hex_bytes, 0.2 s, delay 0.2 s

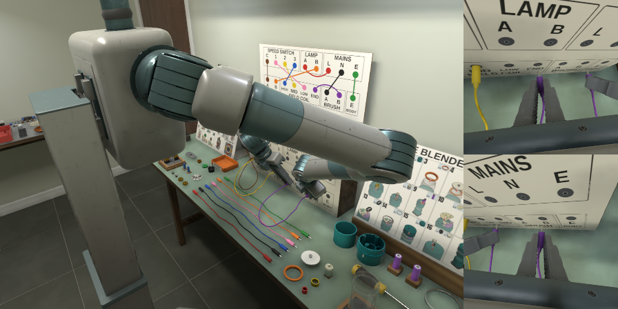R 256 685 963, 21 79 58, 53 41 -75, 12. L 187 684 1059, 56 82 8, 56 -31 -77, 12. Camera 1592, -3 45 89, 100 7 0

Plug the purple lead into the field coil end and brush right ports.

82D7F8817800800800FFF8277FF81D800800800FFF
